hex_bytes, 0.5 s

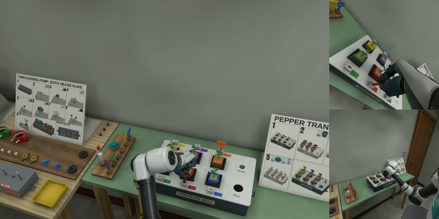R 25 840 666, 25 97 -4, 35 -5 94, 0, tips 14 40 124, 23 52 126, 7 53 125, -10 43 56, -22 42 51. Base. Camera 997, -3 63 78, 100 6 0

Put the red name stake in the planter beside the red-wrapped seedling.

80B80084A800800800F277EE72783981388D82281488F836800800800800800800800800800
